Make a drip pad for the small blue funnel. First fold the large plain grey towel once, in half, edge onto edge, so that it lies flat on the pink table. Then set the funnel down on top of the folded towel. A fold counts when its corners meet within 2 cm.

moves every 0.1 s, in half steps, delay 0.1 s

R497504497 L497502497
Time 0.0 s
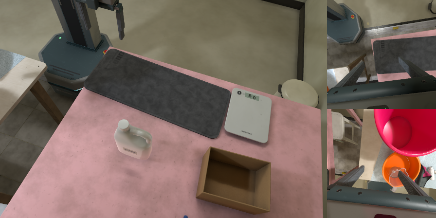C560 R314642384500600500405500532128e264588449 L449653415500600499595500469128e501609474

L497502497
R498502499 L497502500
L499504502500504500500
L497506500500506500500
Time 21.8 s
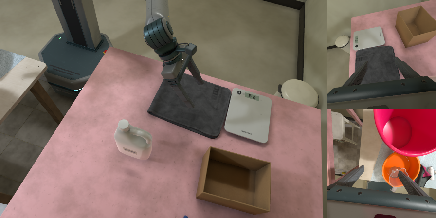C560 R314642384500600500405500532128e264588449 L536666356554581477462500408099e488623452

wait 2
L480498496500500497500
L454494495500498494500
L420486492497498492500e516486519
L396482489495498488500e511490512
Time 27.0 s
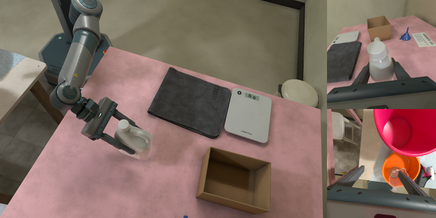C560 R314642384500600500405500532128e264588449 L485678313576559472466500406067e435633414

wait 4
L492496493
L485488495
L466482497500504500500
L448476500500508500500
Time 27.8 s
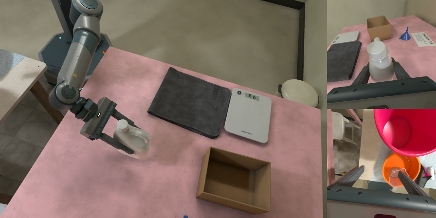C560 R314642384500600500405500532128e264588449 L484678313576559472465500406067e435633415

L419482502500514500500
L398486505500518500500
L383492504498522499500e544518522
L380494505498522499500e536514520
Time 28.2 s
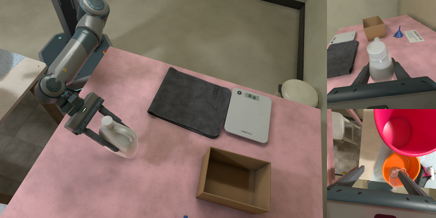C560 R314642384500600500405500532128e264588449 L471675314573559466458500409067e440636417

L380496505498522499500e525510514
L381498506501522498500
L394500504501520498500
L412502504500516500500
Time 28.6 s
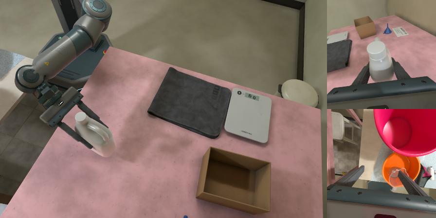C560 R314642384500600500405500532128e264588449 L451675315568559456446500416067e442639419

L438508502500512500500
L457512500
L474514499
L483512498
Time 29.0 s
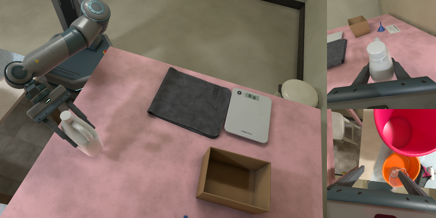C560 R314642384500600500405500532128e264588449 L441677316565559452441500420067e440641419

L491506498498500499500
L494506498498500499529
hold
hold
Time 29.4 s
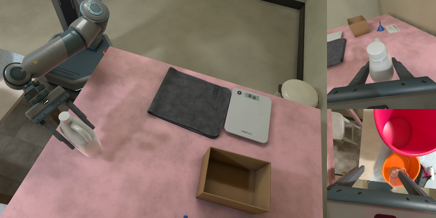C560 R314642384500600500405500532128e264588449 L440677316565559452441500420093e439642419

hold
hold
hold
hold
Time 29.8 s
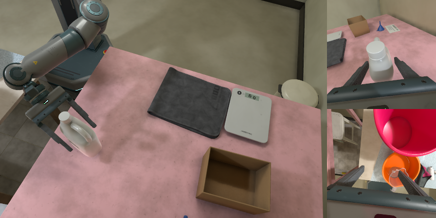C560 R314642384500600500405500532128e264588449 L440678316565559452441500420096e439642419

L485490508
L467476519500500500503
L443454538
L427438551500500500503
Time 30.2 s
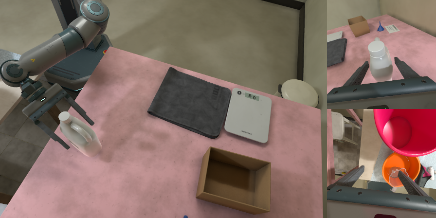C560 R314642384500600500405500532128e264588449 L437675318565559452440500420099e439642419

L421430564
L427430572499500502500
L464444585496498502500
L506462597490498502500
